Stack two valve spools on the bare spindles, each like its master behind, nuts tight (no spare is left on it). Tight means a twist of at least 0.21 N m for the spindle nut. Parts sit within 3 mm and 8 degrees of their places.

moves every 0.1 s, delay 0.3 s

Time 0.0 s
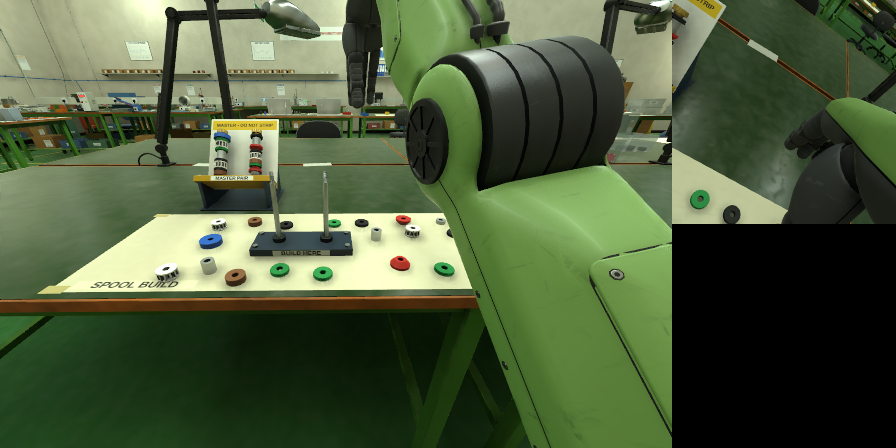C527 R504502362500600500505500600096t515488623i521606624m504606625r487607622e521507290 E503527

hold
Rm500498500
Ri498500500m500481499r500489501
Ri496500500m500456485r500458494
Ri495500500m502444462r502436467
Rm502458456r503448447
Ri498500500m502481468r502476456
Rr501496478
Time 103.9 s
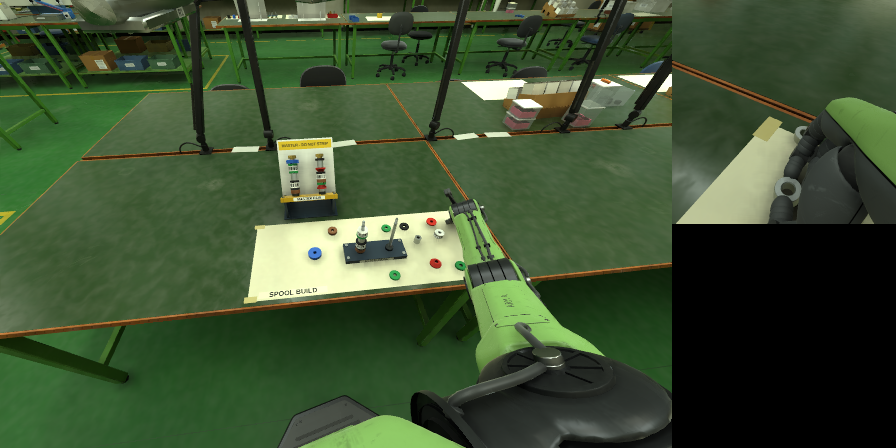C548 R605665401488590542596500528008t518530606i518563607m506543570r490540563e571606301 E482548

R464476479t500508496m500500497r500501497
R460478476
R459479474500498500500m500501497r500501498
R457479475500496500500
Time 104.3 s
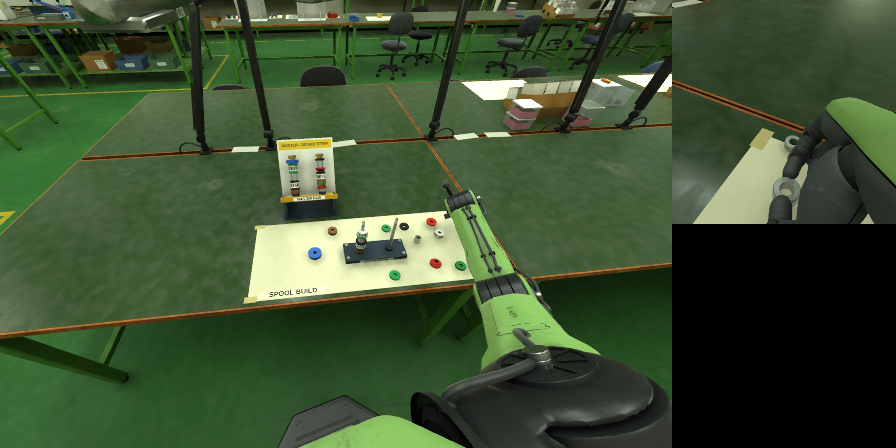C548 R598655396491590543598500522008t518530606i519562608m507543567r490540560e574610295 E482548

R457478476499494501500r500501498
R456478477499493501500
R456478477499491501500
R457477477499490500500
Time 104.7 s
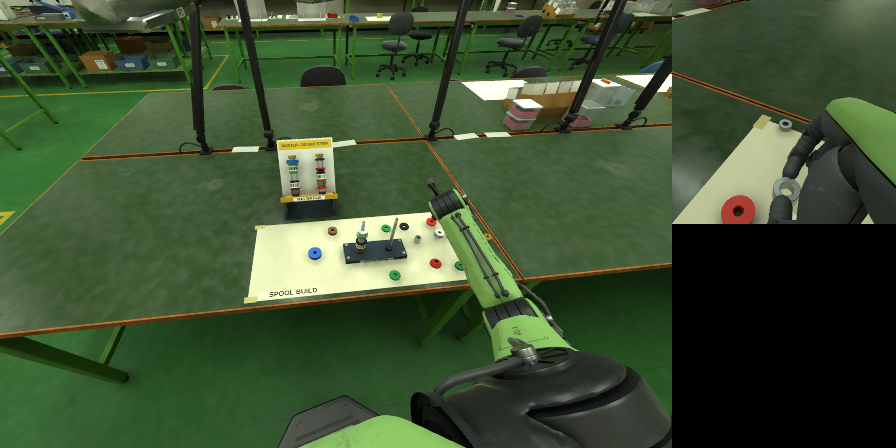C548 R581645385490590543597499525008t518530607i519562608m507544564r490542557e577615286 E482548

R458477476499489500500
R458477476500488500500
R459479477500487500500
R466483481499488500500
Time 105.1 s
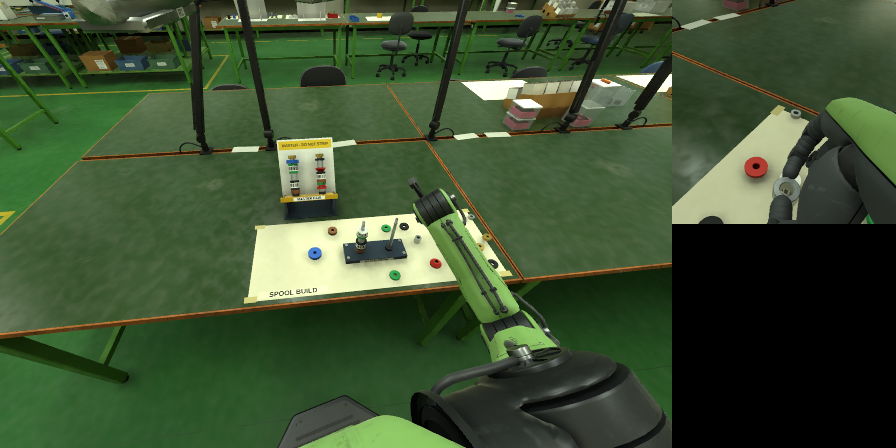C548 R560633373484590541593500538008t518530607i519562608m507544563r490542556e575619281 E482548

R474487487499491500500
R485493494
hold
R498500500500499500500
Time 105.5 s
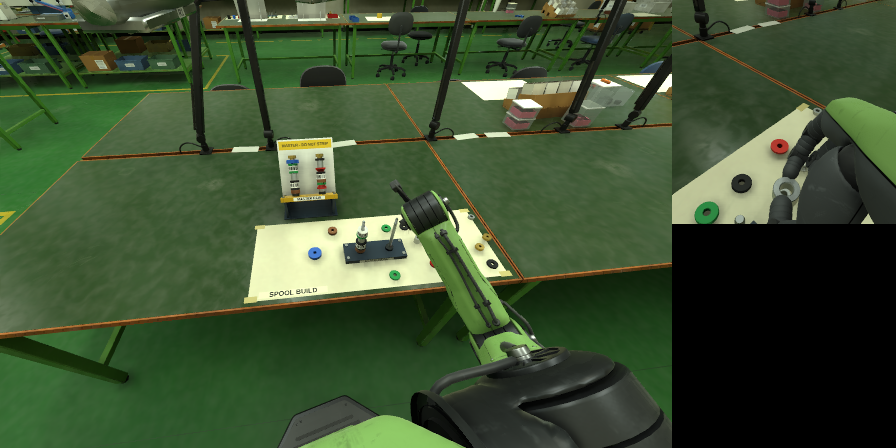C548 R546625364478590537585499552008t518530607i519562608m507544563r490542556e571622280 E482548

R499500500
R498500501
R494502508500497501500
R489505514500494500500
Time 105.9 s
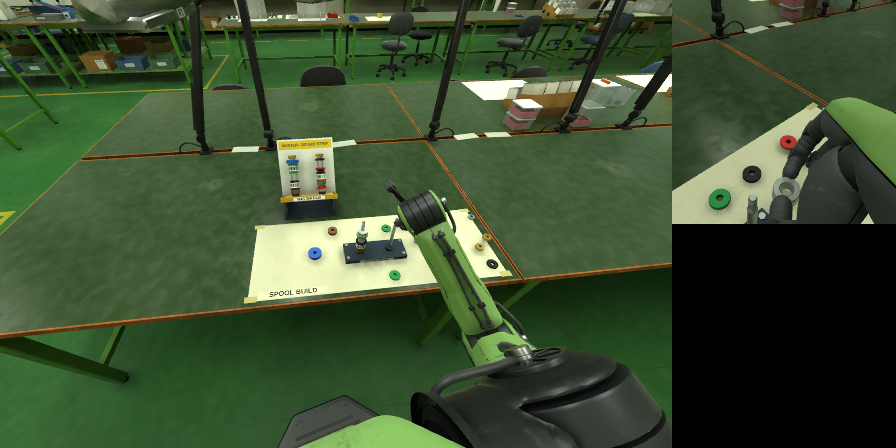C548 R543624362476590536583500556008t518530607i519562608m507544563r490542556e569623281 E482548

R489507512500494500500
R493508508500496500500
R496508503501497500500
R499510500
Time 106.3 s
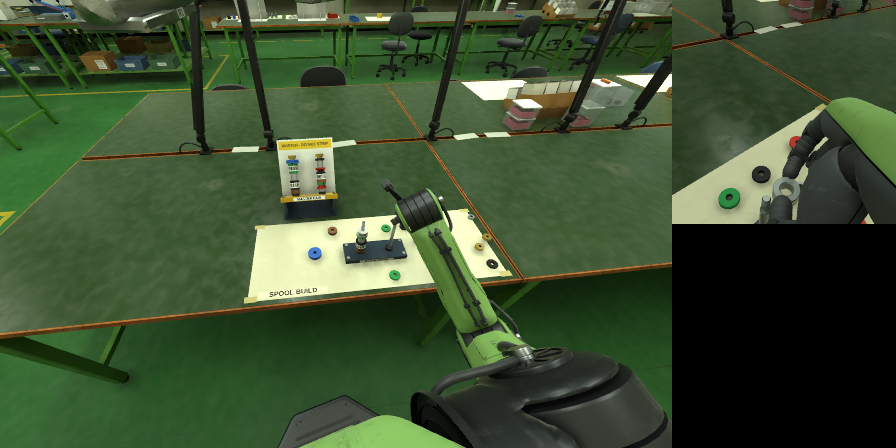C548 R540625365474590535580500560008t518530607i519562608m507544563r490542556e566624282 E482548

R500513500500498500500
R500516500500498500500
R499519499500498500500
R500524499500497500500
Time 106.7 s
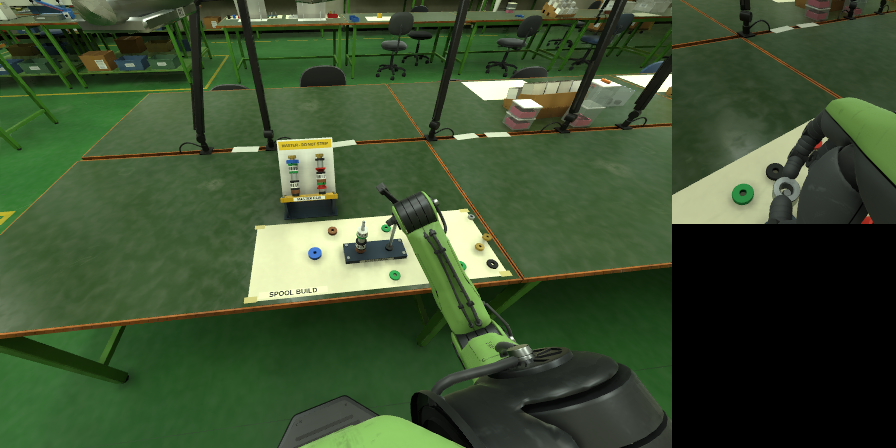C548 R538629367472590534577500563008t518530607i519562608m507544563r490542556e564625280 E482548

R499531500500496500500
R499537500500495500500
R500539500500494500500
R500538500501494500500
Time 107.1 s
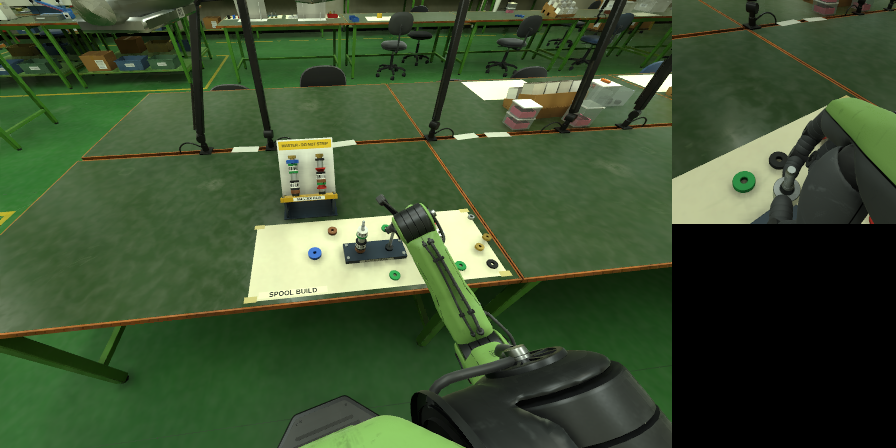C548 R538637367471590533575500566008t518531606i519562608m507544563r490542556e565627276 E482548

R500530500501496500500
R500520500500497500500t501505498i501492496r500501500
R500511500t500502499i500497498r500501500
R500505500t500499500i500501500r500499500
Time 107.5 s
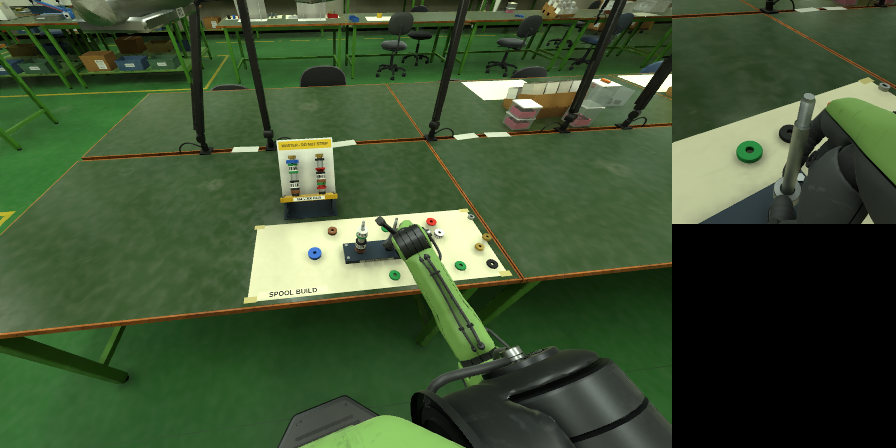C548 R538656367468590530568500573008t517531606i519563608m507544563r490542556e565630267 E482548

Rt500497500i500502500r500499500
Rt500496501i500503500
R500500500t500495500i500504500
Ri499506500m500499505r500499504
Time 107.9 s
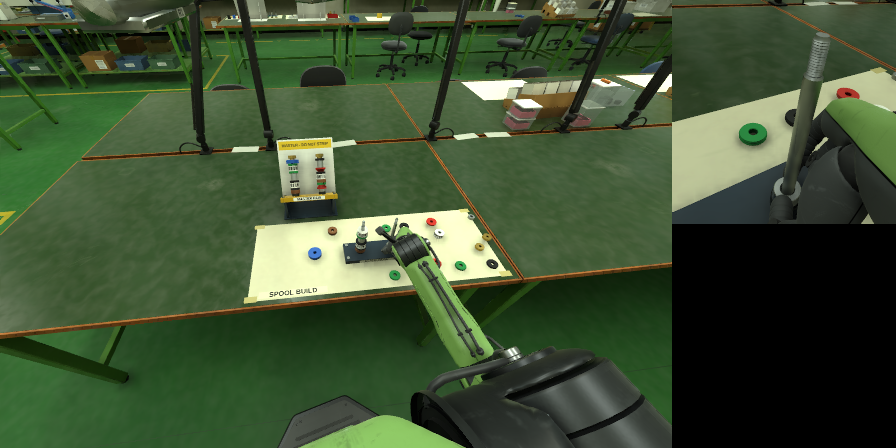C548 R538660367468590529567500574009t517530606i518563608m507544563r490542556e565630266 E482548

Ri499504500m500498507r500499505
R501499499t499498500i499503499m500499508r500499505
R505490495500503500500t499494500i499506499m500500506r500499506
R510480488500506500500t499494500m500501504r500499505
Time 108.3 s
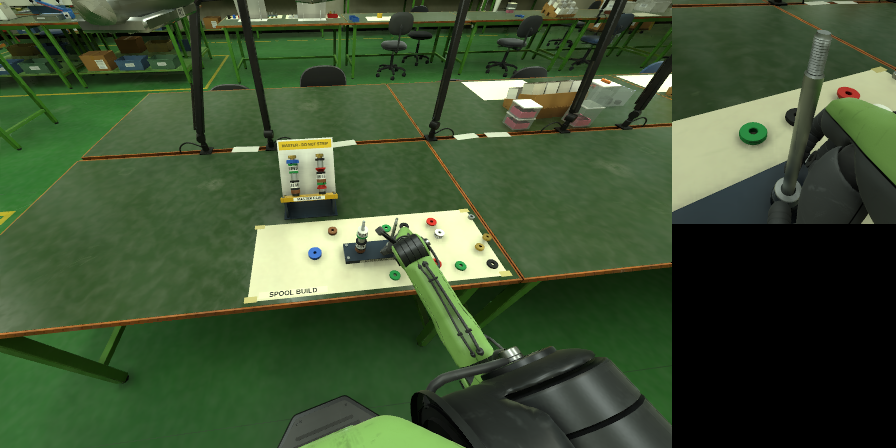C548 R538660367468590529567500574016t517525606i518568608m507544564r490542556e565630266 E482548

R510481474500505500500
R507490460r500500502
R502500454500497500500m500500501
R498509455500492500500
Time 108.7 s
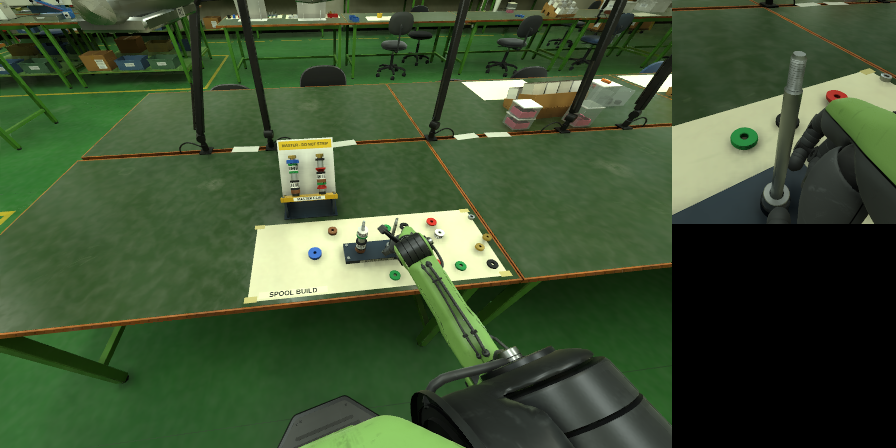C548 R541654363469590531571500570025t517519606i517575608m507543573r490540565e571628263 E482548

R497518467500491500500
R497522482500492500500
R498516493
R498507498
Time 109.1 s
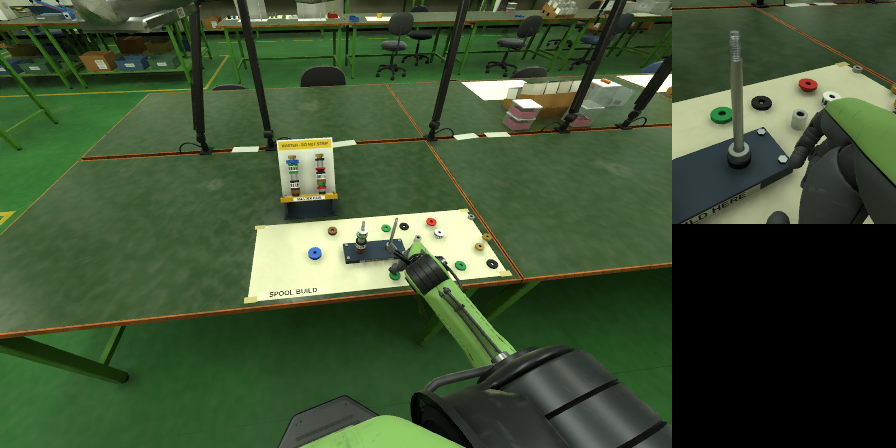C548 R542656345468590529566499575026t516519606i517575607m507543574r490540566e582624248 E482548

R499502499500500500500
hold
R499501500
R498506503500499500500
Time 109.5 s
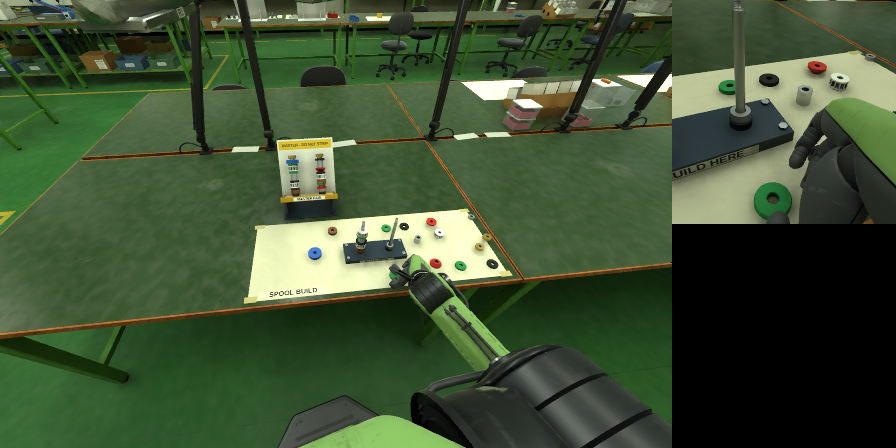C548 R541661342466590527562500578026t516519606i517575607m507543574r490540566e582624245 E482548

R496513506500497500500t500503500i500497500
R495514506500497500500t500505500i500495500
R496510504500498500500
R498505502i501495500
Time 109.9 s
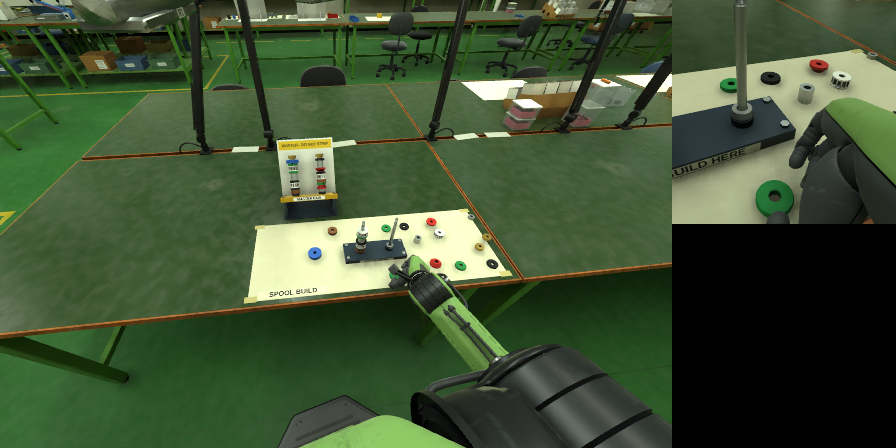C548 R541663342465590527561500579026t516519606i517575607m507543574r490540566e580625245 E482548

Ri500495500
Ri501495500
Ri500499500
Rt500502499i500498499m500500499r500500499
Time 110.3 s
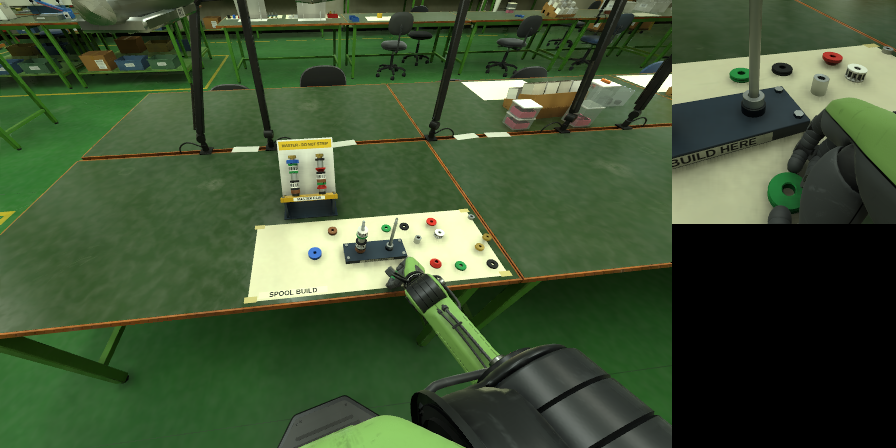C548 R539667344465590526559500581018t516523606i517569607m507543574r490540566e577627245 E482548

Rt501506498i501496498m500500497r500500497
R500494500500501500500t501507498i501493497
R500486501500502500500m500500497r500500497
R497473503500504500500t500509497i501490496m500500497r500500497
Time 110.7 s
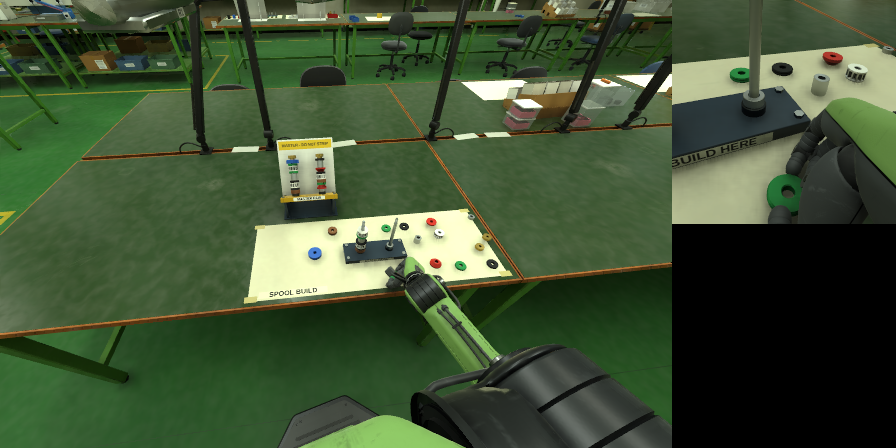C548 R539667344465590526559500581017t516524606i517568608m507543574r490540565e577627245 E482548

R494462505500506500500m500500497
R489455509500506499500m500500497r500500497
R485452513500505499500m500500497r500501497
R483451514500503500500m500500497
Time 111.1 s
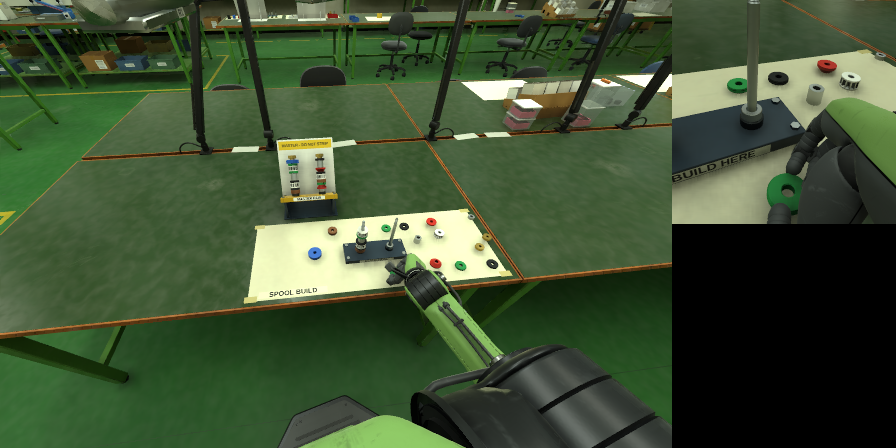C548 R539660344465590527562500579016t517525607i517568607m507543570r490540562e578626247 E482548

R483452514500502500500m500500497r500501498
R480457518500499500500
R476465523499495500500t501509496m500501498r500501498
R475478523499493500500
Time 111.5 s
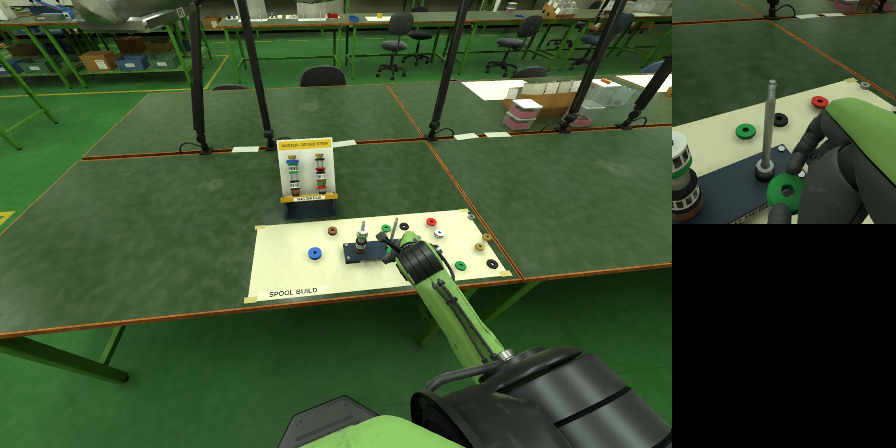C548 R532637350468590530568500574016t517525607i517568608m507544566r490541558e567630265 E482548

R478490520500492500500
R487497511
R496499503501498500500
R500500500
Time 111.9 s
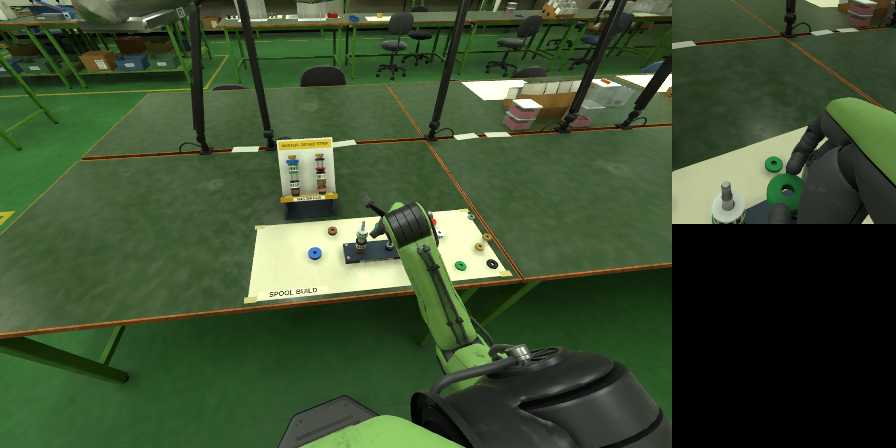C548 R524625358466590527563500578016t517525607i517568608m507544564r490542556e555630277 E482548

hold
R499500501
R492502505500497500500
R484505510500494500500
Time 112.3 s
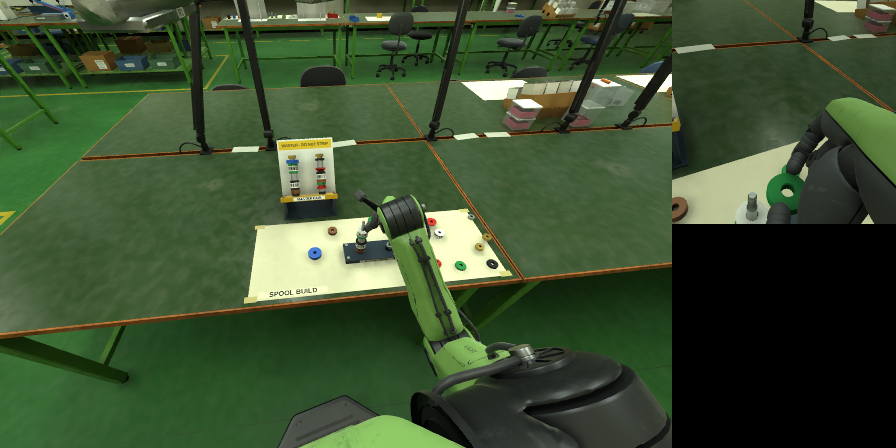C548 R520624361465590526559500581016t518525607i517568608m507545564r490542556e551630280 E482548

R485507510500494500500
R490508506500496500500
R495509502
R499510500
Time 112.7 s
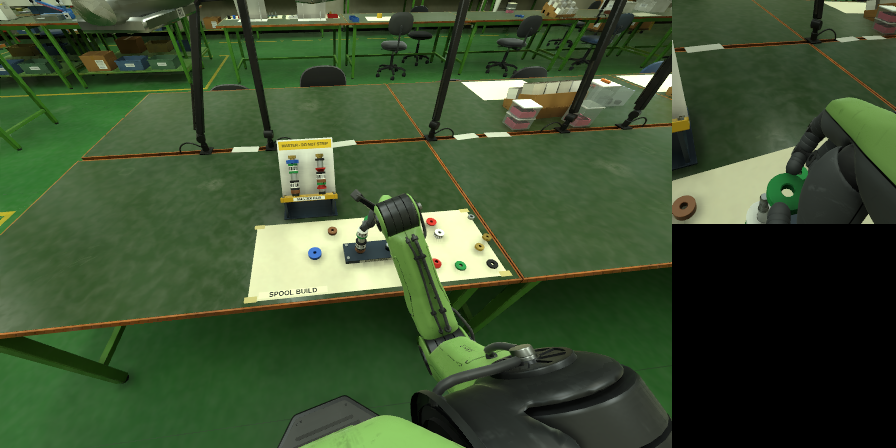C548 R517625363464590524556500583016t518525607i517568608m507545564r490542556e548630281 E482548

R500511500500499500500t499509497i502489496m500501499r500501500
R500514500
R500514500500499500500
R500513500t500507497i502491497
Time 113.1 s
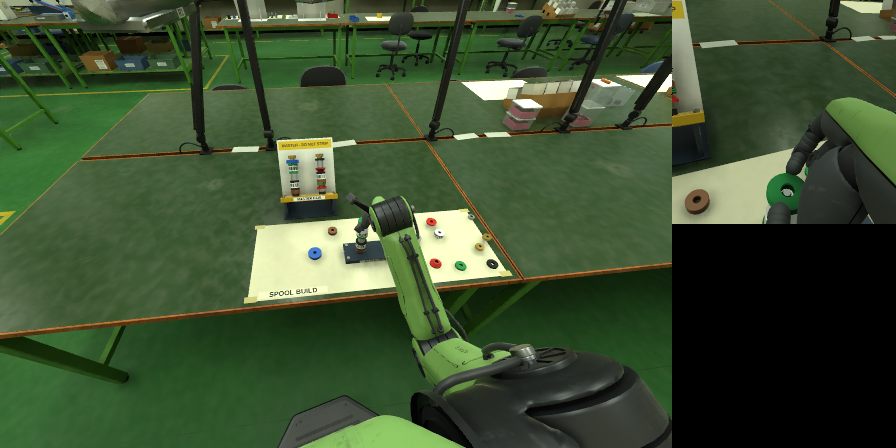C548 R514629365463590523552500585016t518525607i517568608m507545564r490542556e546631279 E482548

R500510501t500503499i500497499
R500505500t500499500i499501500
Rt500498500i499503500
Rt500496500i500504500
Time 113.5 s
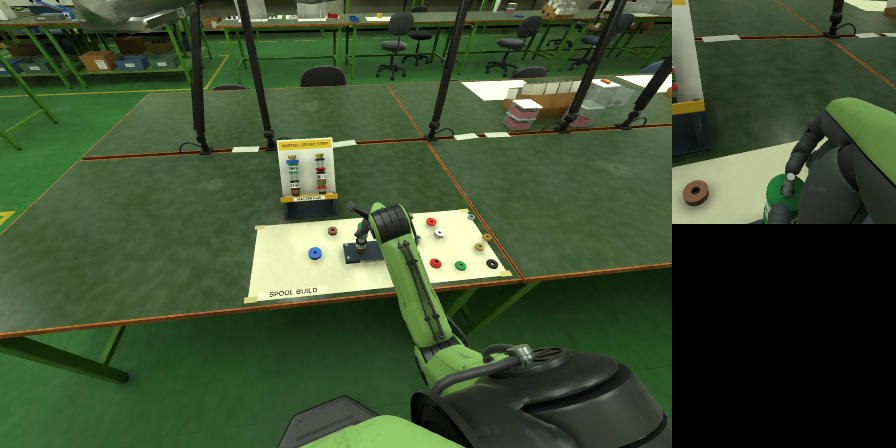C548 R514635365463590522551500586017t517525607i518567608m507546563r490543556e547632276 E482548

R499500500500500500500t500495500i500505500
Rt499495500i499506500m500499505r500498504
Rt499497499m500498507r500497506
Rm500498507r500497507
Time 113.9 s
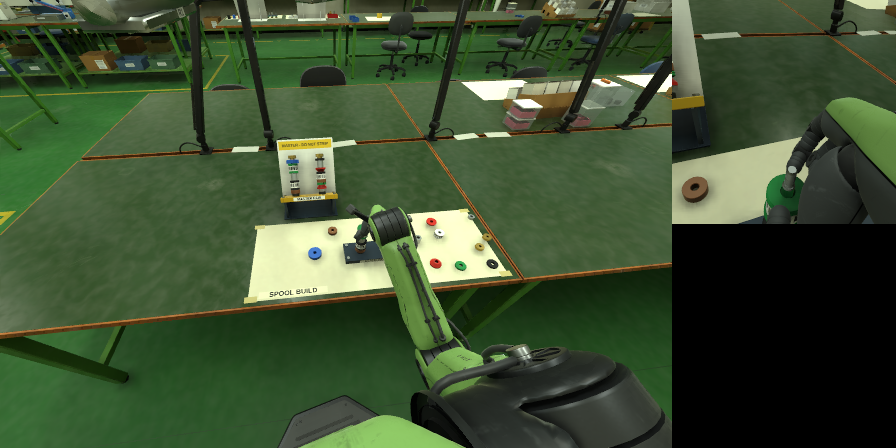C548 R514636365463590522551500586021t517522607i517571608m507546563r490543556e547632275 E482548

Ri500500499m500500506r500499506
Rm500500505
R500499500
Rr500500501
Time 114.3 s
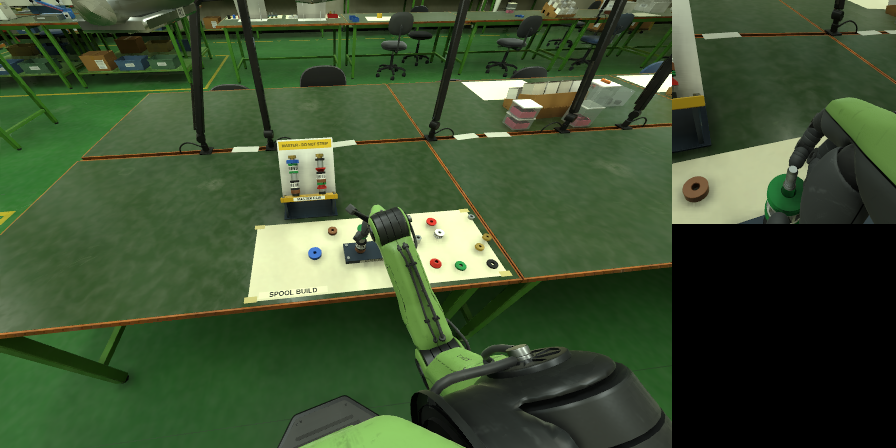C548 R514636365462590522551500586027t516518606i516576608m507543570r490540563e547632275 E482548

hold
hold
R499485500t500497501i500504500
R497470500500501500500
R489468500500498500500
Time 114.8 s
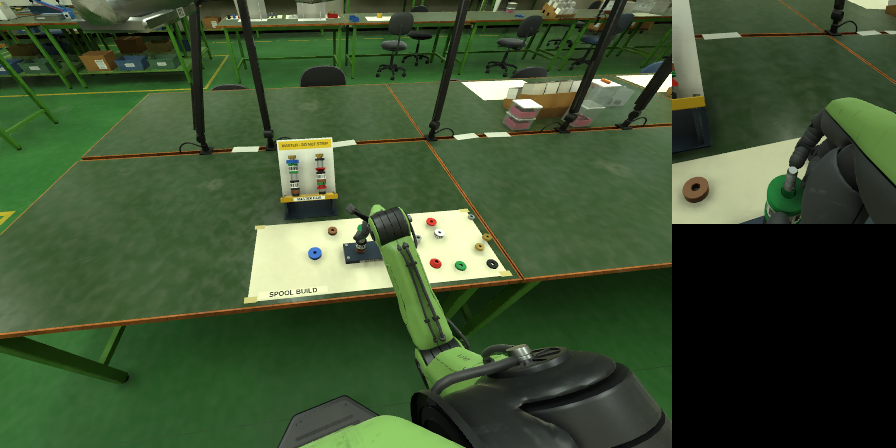C548 R514636365462590522551500586026t516518606i516575607m507543574r490540566e547632275 E482548

R479476499500493500500
R469497498500489500500
R462518498500486500500
R462532498500486500500
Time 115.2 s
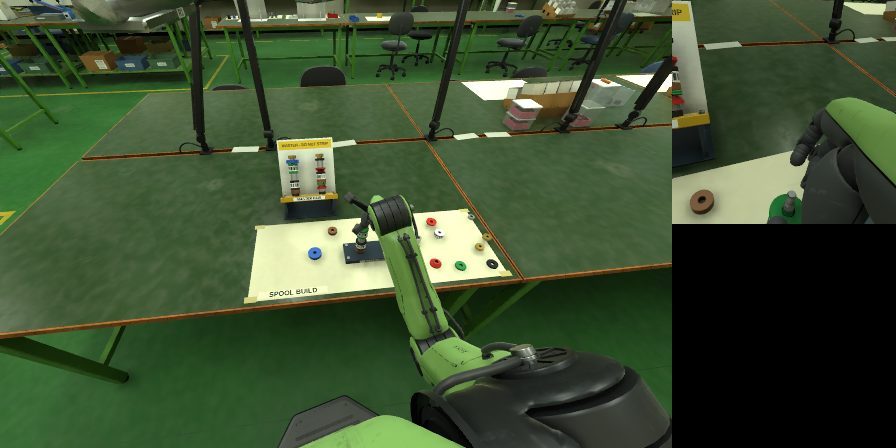C548 R511625365462590522549500587031t516515607i516579607m507543574r490540566e541630282 E482548

R465537498500487500500
R467540499500489500500
R469541499500490500500
R473541499501492500500
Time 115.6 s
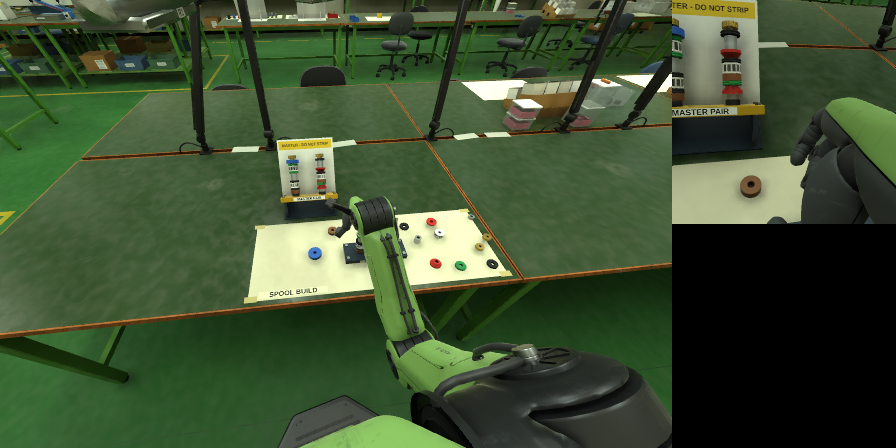C548 R495633364459590513531500595031t516515607i516579607m507543574r490540566e530633276 E482548

R479539498501494501500
R487534498
R494527499500499500500
R498515500
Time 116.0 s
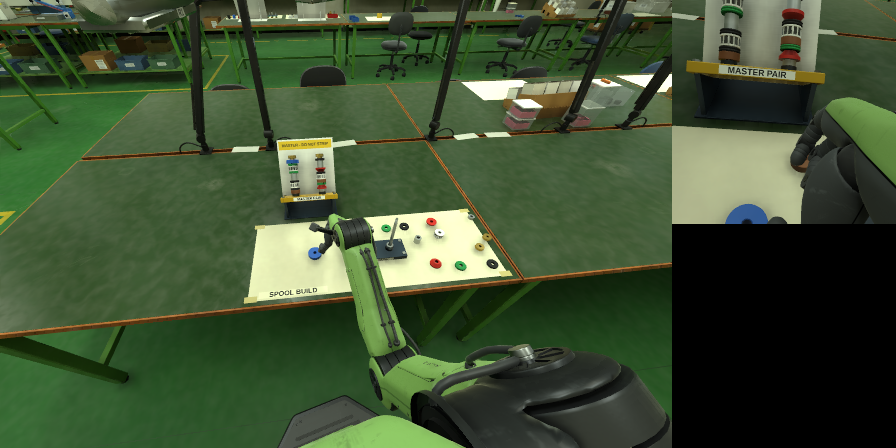C548 R483651363457590507517500599031t516515607i516579607m507543574r490540566e523635269 E482548

R499505500500500500500
hold
hold
R496506501500499500500
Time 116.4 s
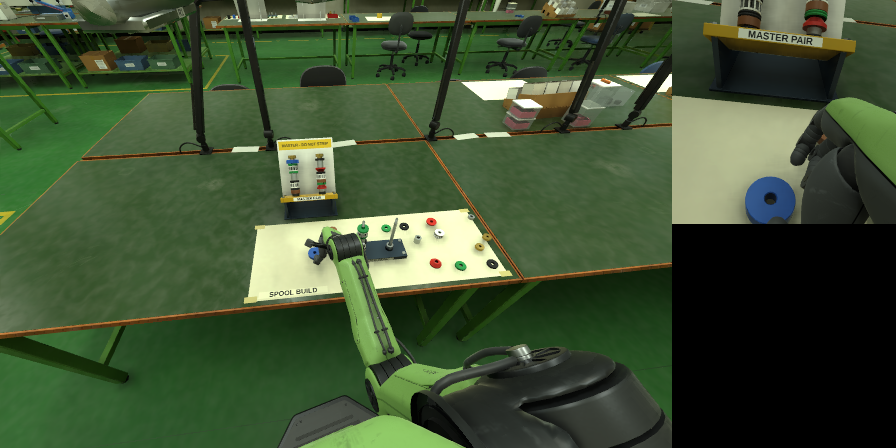C548 R480660363457590506515500599031t516515607i516579607m507543574r490540566e522635267 E482548

R493513502500498500500t500504499i500495500
R493513502t500505499
R495509501i500495500
R497505500t501504500i501495500
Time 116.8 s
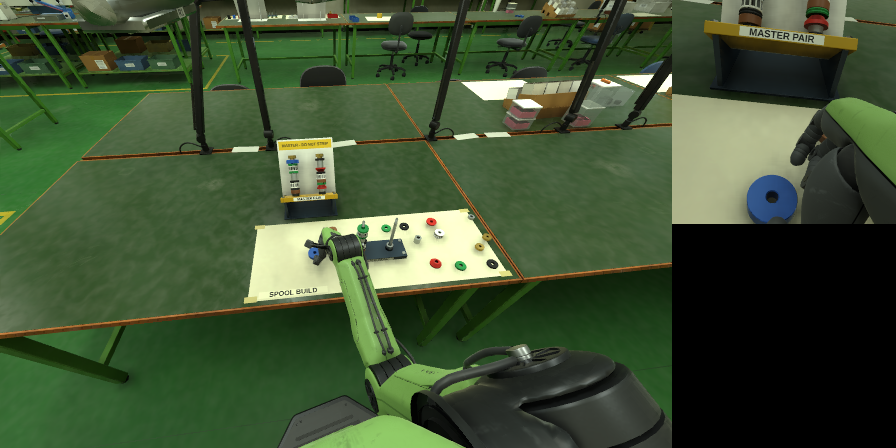C548 R479662363457590506514500599031t516515607i516579607m507543574r490540566e522635267 E482548

Rt501501500i500500501
Rt500502499i500497499m500500499
Rt500506499i501494498m500500497r500500497
Rt500509498i501491497
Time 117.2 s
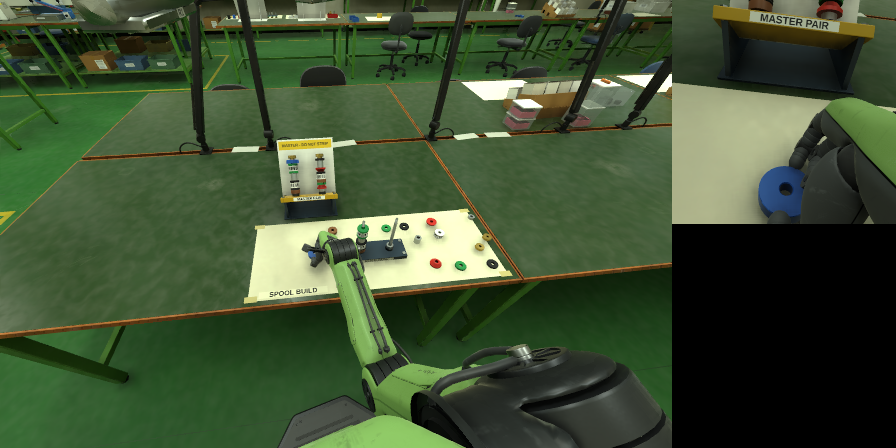C548 R477666363456590505513500599024t516519606i516574607m507543574r490540566e520635268 E482548

R500500500m500500497r500500497
R500495500t500509498i501491497m500500497r500500497
R500487500m500500497
R502475501m500500497r500500497
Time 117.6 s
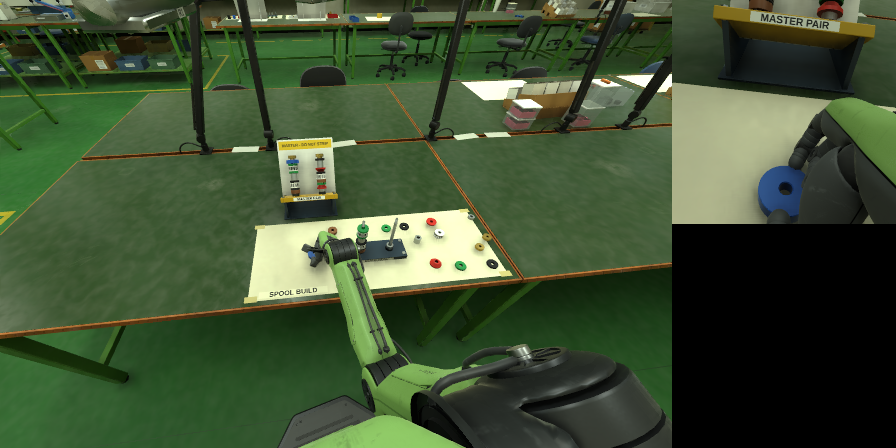C548 R477666363456590505513500599023t516520606i517573607m507544571r490540563e520635268 E482548

R506466501m500500497r500501497
R511459500500502500500
R515456499500503500500m500500497r500501498
R517454500500504500500
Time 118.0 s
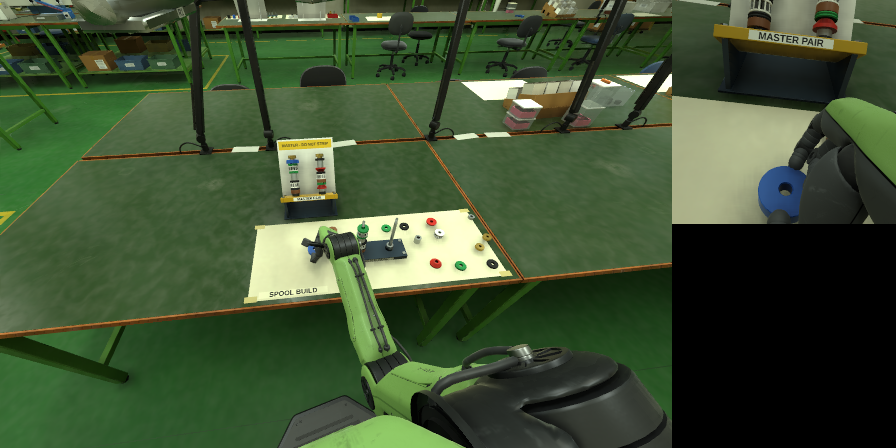C548 R478656363457590506513500599023t516520607i517573607m507544567r490540559e521634269 E482548

R518455499500505500500m500501497r500501498
R522458499500507500500
R528462498500509499500
R535472498499512500500
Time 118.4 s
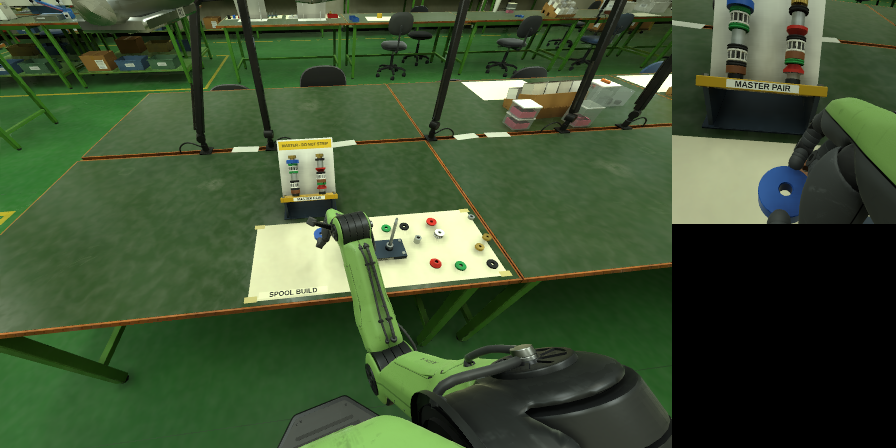C548 R485636363457590509520500598023t516520607i517573607m507544564r490541557e523633275 E482548

R539483498499514500500
R536491499500513500500
R529497499500511500500
R517500499
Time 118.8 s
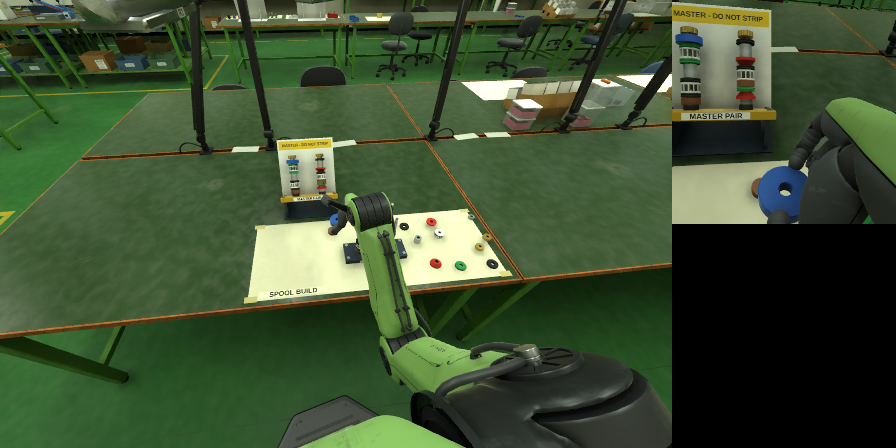C548 R498625363459590515534500594024t516520607i517573607m507545563r490542556e530631281 E482548

R506500500500502499500
hold
hold
hold
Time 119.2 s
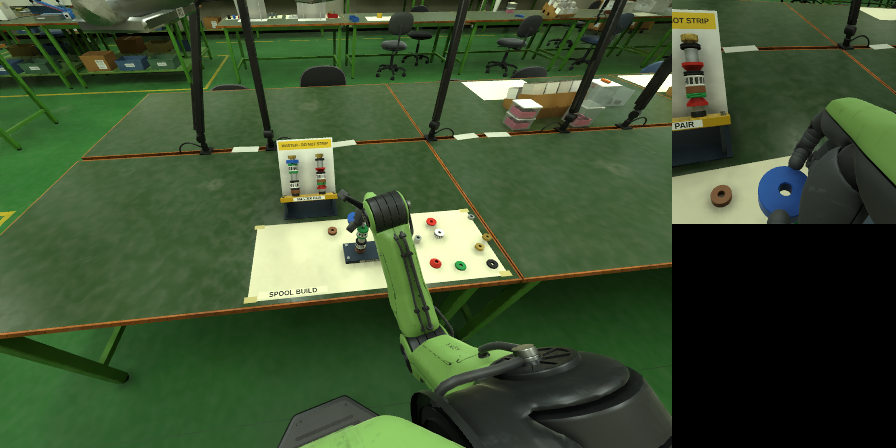C548 R508623362461590520546500589024t516520607i517573607m507545563r490542556e540631281 E482548

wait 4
B500500495
B500500482
B500500469
R501500499 B500500466
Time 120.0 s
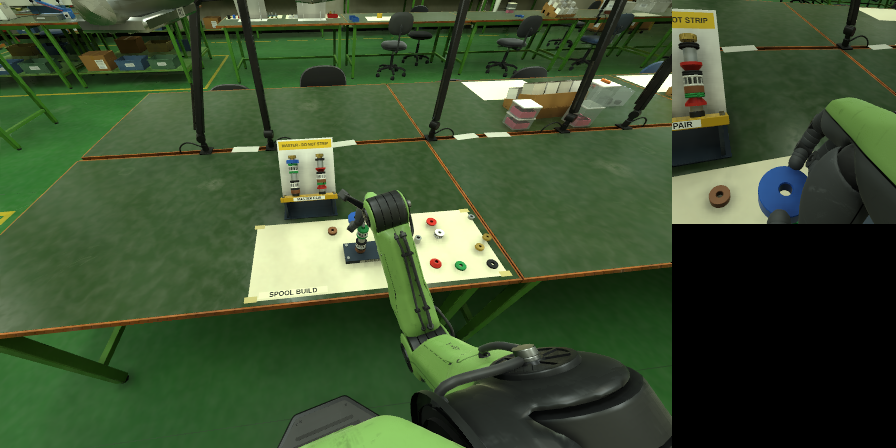C548 R508623362462590520546500589024t516520607i517573607m507545563r490542556e540631282 E482548

B500500476
hold
hold
hold
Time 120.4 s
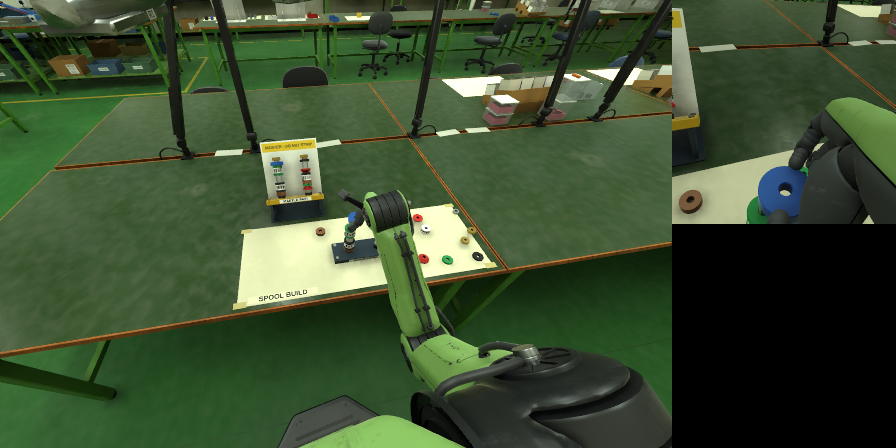C548 R508623362462590520546500589024t516520607i517573607m507545563r490542556e541631281 E482548

R500500500
hold
hold
R490501503500497500500
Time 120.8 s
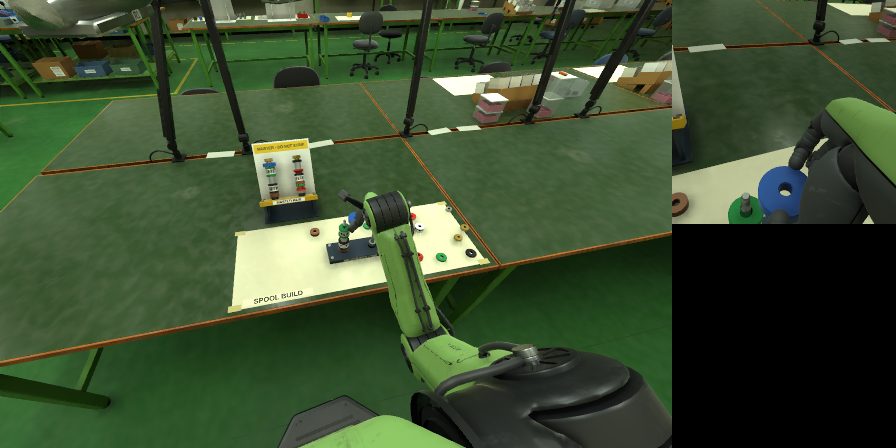C548 R508623362462590520546500589024t516520607i517573607m507545563r490542556e541631281 E482548

R482503507500494500500
R481505508500494500500
R486507506500495500500
R492507503
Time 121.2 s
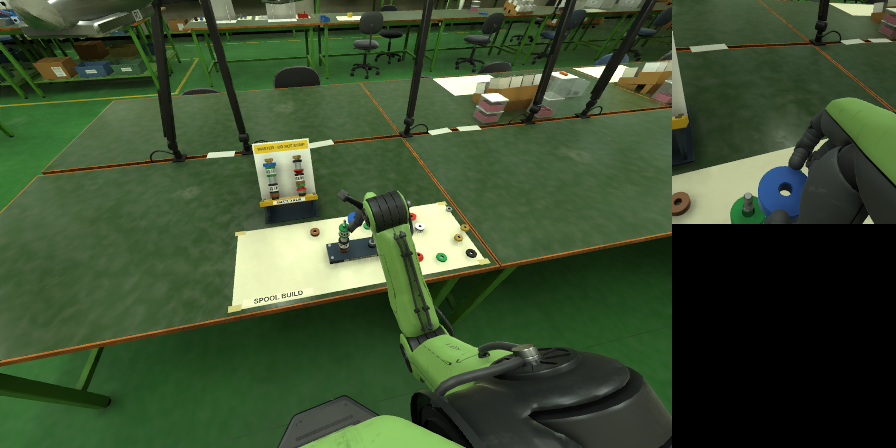C548 R506624363461590519543500590024t516520607i517573607m507545563r490542556e537631282 E482548

R497508501
R499510500
R500512499500500500500
R500513499
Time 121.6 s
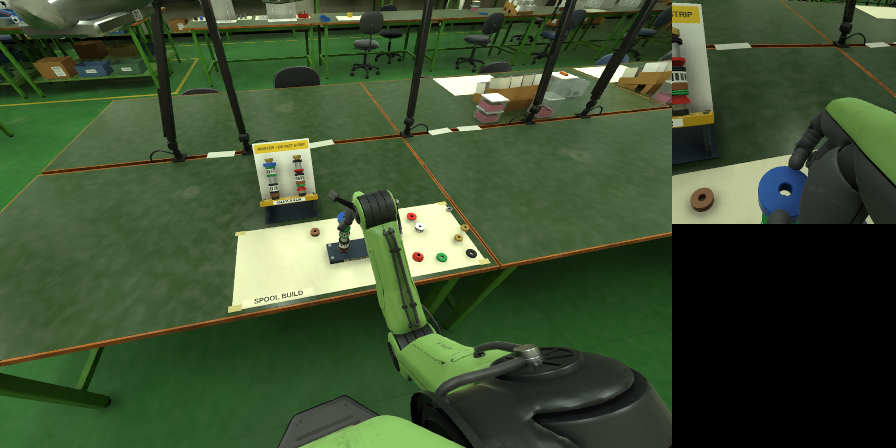C548 R501627365460590516538500593024t516520607i517573607m507545563r490542556e534631281 E482548

R500512500t500507498i501493498r500501500
R500508500t500502499i500498499
R500504500500500500500t500499500i500501500r500499500
Rt499498500i500502500r500499500
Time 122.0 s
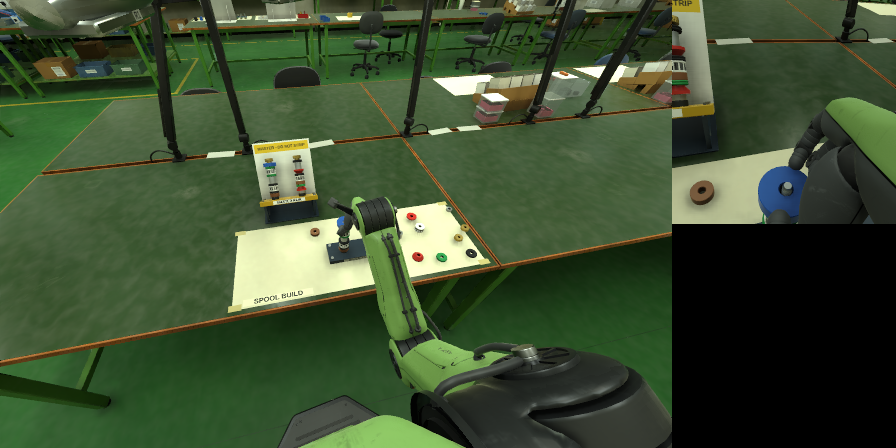C548 R501632365459590516537500593024t516520607i517573607m507545563r490542556e535632278 E482548

Rt498496501i500503500
R500501500t498496501i499504500
Rt500497500
R501498499t501498500m500499505r500499504
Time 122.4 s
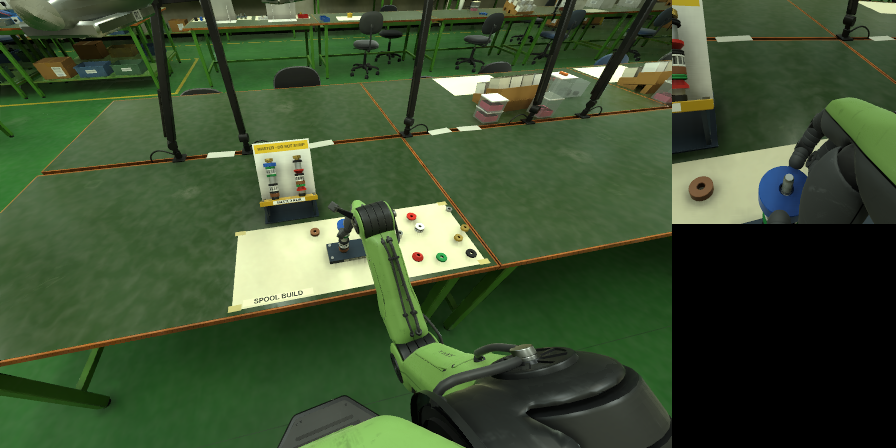C548 R501633365459590516537500593026t516519607i517575607m507545563r490542556e535633278 E482548

R508488497500503500500i500501501m500498507r500499505
R517479495500506499500t501500500m500499509r500498506
R530477498499510498500m500500506r500499506
R540481504498513496500m500501504r500500505
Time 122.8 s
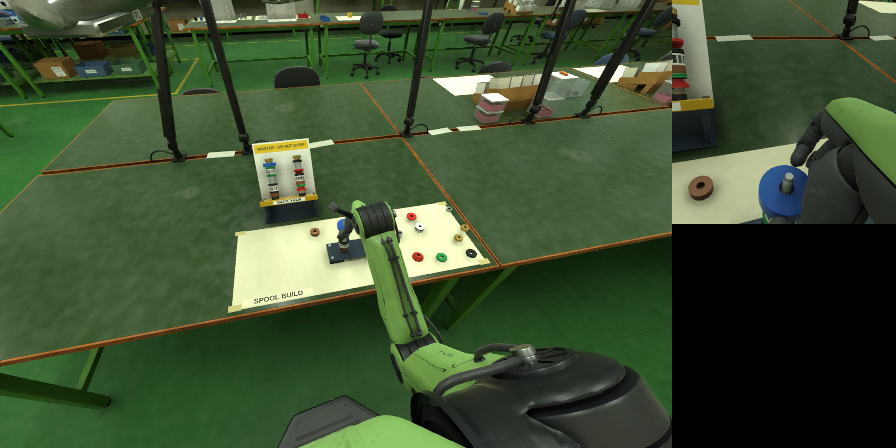C548 R501633365459590516537500593031t515515607i516578607m507544564r490541557e535633278 E482548

R545486511496514494500
R547491516495515494500
R548498517494516494500m500500501
R550505517493515494500
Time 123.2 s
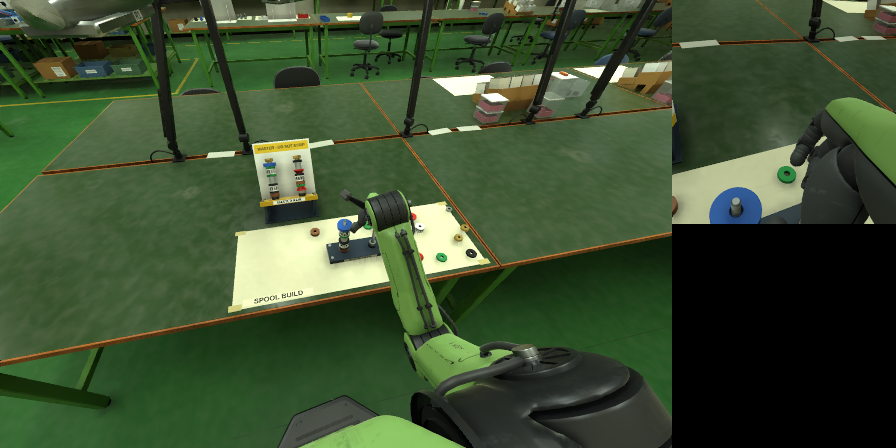C548 R516624365466592521552500585031t516515607i516579608m507543573r490540565e547628286 E482548

R550511516492515494500
R549516514493514494500t500503499i500496499
R548520511493513495500t500505499i500495499
R547523509494513495500
